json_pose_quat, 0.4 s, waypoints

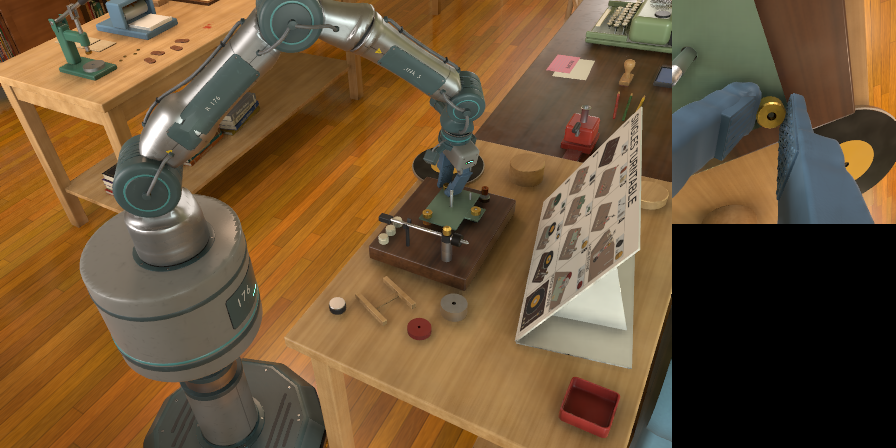R 570 292 71, -14 19 -97, -59 78 24, 19. Base. Camera 662 -810 876, -24 73 -63, 97 23 -10
{"arm": {"position": [0.570, 0.292, 0.071], "rotation": [0.037, 0.316, -0.941, -0.113], "gripper": 0.019}, "base": [0.000, 0.000, 0.000]}

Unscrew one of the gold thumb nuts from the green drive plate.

{"arm": {"position": [0.566, 0.284, 0.068], "rotation": [0.090, 0.721, -0.682, -0.083], "gripper": 0.013}}
